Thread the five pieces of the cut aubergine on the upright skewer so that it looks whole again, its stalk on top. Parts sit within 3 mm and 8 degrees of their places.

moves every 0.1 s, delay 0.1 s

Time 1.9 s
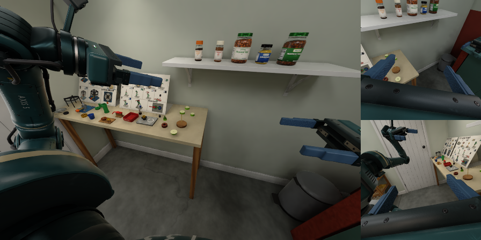C534 R569550306405508531532505595110e607591231 L481520332575534557555516418110e400563314

hold
B504499501
B514497502
B529495504
B543493505
B553491507
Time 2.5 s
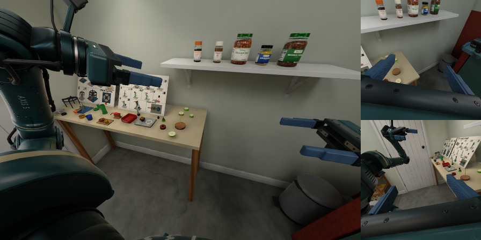C534 R569549306405508532532505595110e608591231 L481519332575533557555516418110e401563314

B559489507
B561489508
B559489508
B553490507
B543492506
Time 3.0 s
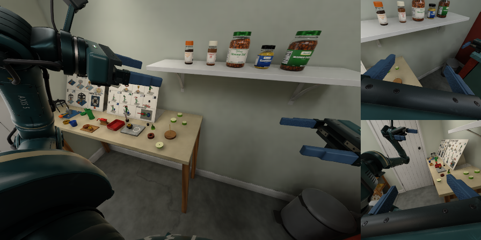C534 R569550306405508531532505595110e607591231 L481520332575534557555516418110e400563314

B530495504
B515498502
hold
hold
hold
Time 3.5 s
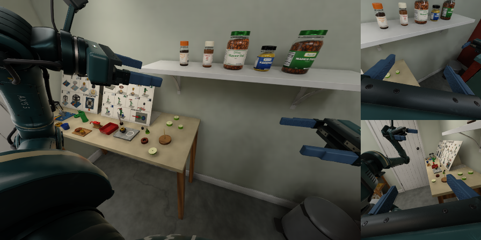C534 R569549306405508531532505595110e608591231 L481519332575533557555516418110e401563314

hold
hold
hold
L499514511498498501493
L498530523495495502486
L496542530493493503500
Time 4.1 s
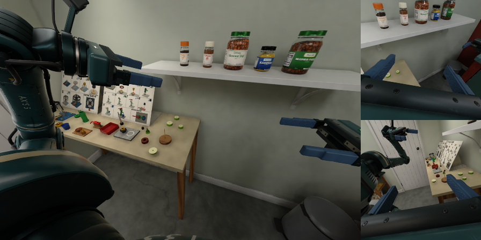C534 R569549306405508531532505595110e607591231 L481523335573535558557515419102e403569314

L495545531492491503491
L494548531492491504500
L494549531492491504493
L493550530492490504500
L492552527492490504493
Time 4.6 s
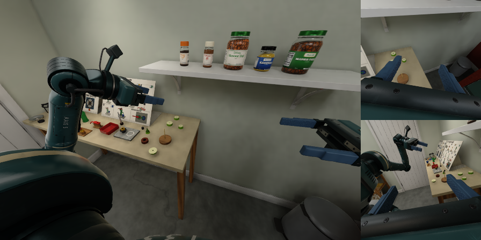C534 R569550306405508531532505595110e607591231 L479548351562548562568508427081e406586305

L490554521491491504500
L488555515491491504493
L486556507492491504500
L485556500492491504492
L485556495492491504500
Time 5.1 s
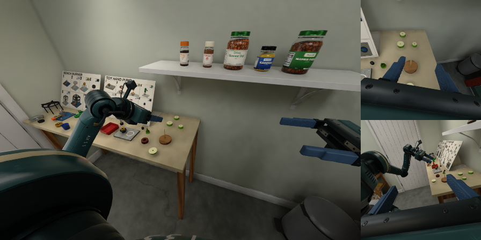C534 R569550306405508531532505595110e607591231 L473576359548561563578503438063e406598290

L487556494492491504500
L489557495491491504500
L492557496491491504500
L496549497493492503500
L499538498495494502500
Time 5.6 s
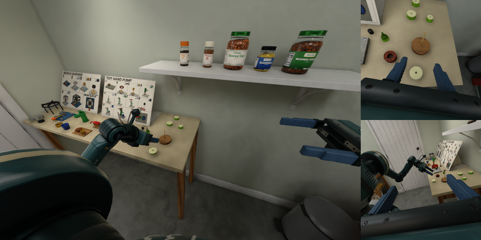C534 R569549306405508531532505595110e607591231 L467606357533574559587500451060e408605274

L500522499
hold
hold
hold
hold
L500511502
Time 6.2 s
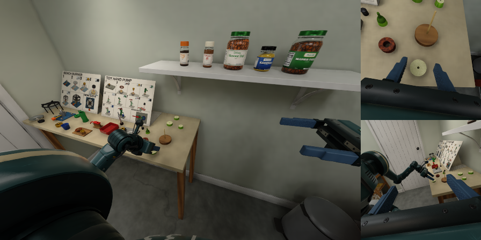C534 R569550306405508531532505595110e607591231 L467614356530576558589499455060e409606272

L499522504
L499523503
L499515501
L499507500
hold
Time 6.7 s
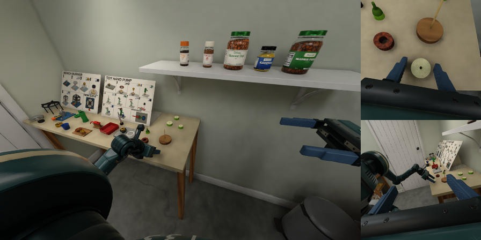C534 R569550306405508531532505595110e607591231 L467622357530576558589499454060e409607268

hold
L500500500500500500476
hold
hold
hold
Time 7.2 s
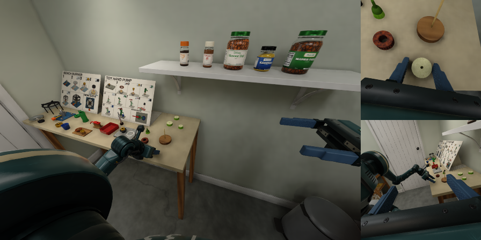C534 R569550306405508531532505595110e607591231 L467622358530576558589499455043e409607268

hold
hold
hold
L500500500500500500494
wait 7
L503484505
L507468511e506499529
